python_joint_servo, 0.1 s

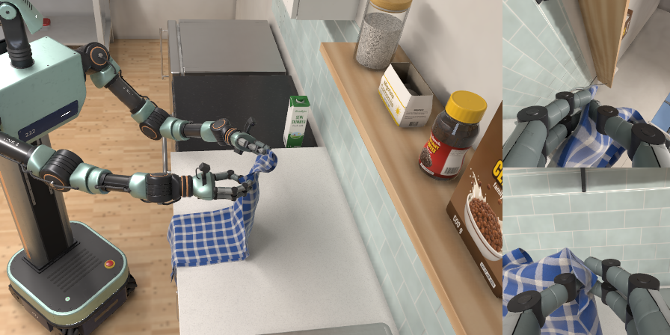R joints 68 -19 38 54 -33 33, 830 123 1226, 71 70 0, 70 -71 0, 0, tips 0 -7 146, 12 6 148, -12 5 147. L joints 34 18 81 95 -20 55, 776 291 1202, 89 -30 34, -44 -71 55, 0, tips 0 7 146, 12 -3 148, -12 -4 146. Torso joints 700. Camera 1348 -702 2194, -38 62 -68, 80 59 9
right.servo_j([1.189, -0.338, 0.665, 0.948, -0.581, 0.569])
right.gripper.move(0.000)
right.move_thumb(0.000, -0.007, 0.146)
right.move_index(0.012, 0.006, 0.148)
right.move_middle(-0.012, 0.005, 0.147)
left.servo_j([0.598, 0.310, 1.413, 1.660, -0.357, 0.967])
left.gripper.move(0.000)
left.move_thumb(0.000, 0.007, 0.146)
left.move_index(0.012, -0.003, 0.148)
left.move_middle(-0.012, -0.004, 0.146)
torso.move(0.700)

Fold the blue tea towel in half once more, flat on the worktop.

right.servo_j([1.173, -0.337, 0.656, 0.979, -0.571, 0.528])
right.move_thumb(0.000, 0.011, 0.136)
right.move_index(0.012, -0.010, 0.140)
right.move_middle(-0.012, -0.010, 0.140)
left.servo_j([0.574, 0.296, 1.418, 1.676, -0.327, 0.927])
left.move_thumb(0.000, -0.011, 0.136)
left.move_index(0.012, 0.012, 0.140)
left.move_middle(-0.012, 0.008, 0.140)
